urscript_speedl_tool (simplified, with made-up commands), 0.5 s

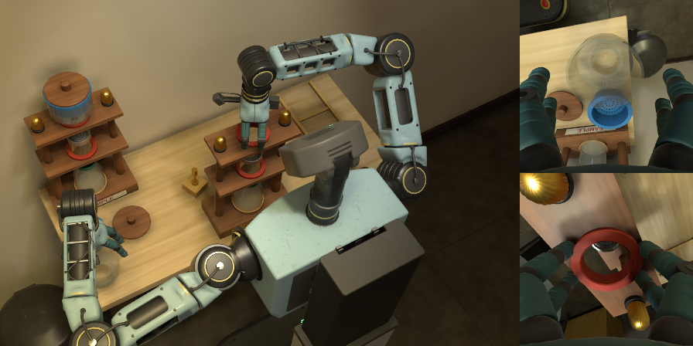R 58 1330 1005, 1 100 1, 1 -1 100, 62, tips 19 -39 131, 19 40 131, -19 40 131, -19 -40 131. L -304 1529 779, 1 100 -1, -94 0 -34, 112, tips 19 66 131, 19 -66 131, -19 -66 131, -19 66 131. Camera 1671, 5 83 56, 100 -6 0

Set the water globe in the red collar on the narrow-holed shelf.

right: speedl(in_tool([0.000, 0.000, 0.000, 0.00, 0.00, 0.00]), a=5)
right: rq_move(148)
right: set_thumb([0.000, 0.000, 0.000])
right: set_index([0.000, 0.000, 0.000])
right: set_middle([0.000, 0.000, 0.000])
right: set_ring([0.000, 0.000, 0.000])
left: speedl(in_tool([-0.002, -0.002, 0.080, 0.00, 0.00, 0.00]), a=5)
left: rq_move(16)
left: set_thumb([0.000, -0.008, 0.002])
left: set_index([0.000, 0.011, 0.002])
left: set_middle([0.000, 0.012, 0.002])
left: set_ring([0.000, -0.012, 0.002])
